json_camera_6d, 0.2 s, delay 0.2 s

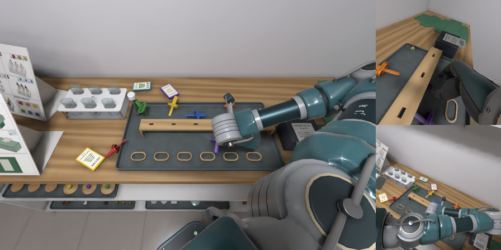R 204 43 639, -2 22 97, 100 1 1, 13, tips 15 27 125, 15 66 126, 7 44 74, -10 40 66, -21 40 59. Base. Head -34 54. Camera 1478, 0 -58 -82
{"arm": {"position": [0.204, 0.043, 0.639], "rotation": [0.010, -0.975, 0.223, 1.000, 0.014, 0.014], "gripper": 0.013, "thumb": [0.015, 0.027, 0.125], "index": [0.015, 0.066, 0.126], "middle": [0.007, 0.044, 0.074], "ring": [-0.010, 0.040, 0.066], "little": [-0.021, 0.040, 0.059]}, "base": [0.000, 0.000, 0.000], "head": [-0.601, 0.950]}

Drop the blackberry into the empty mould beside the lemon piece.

{"arm": {"position": [0.203, 0.044, 0.648], "rotation": [0.010, -0.976, 0.216, 1.000, 0.014, 0.015], "gripper": 0.013, "thumb": [0.015, 0.027, 0.125], "index": [0.015, 0.067, 0.126], "middle": [0.007, 0.044, 0.074], "ring": [-0.010, 0.040, 0.066], "little": [-0.021, 0.040, 0.059]}, "base": [0.000, 0.000, 0.000], "head": [-0.601, 0.950]}
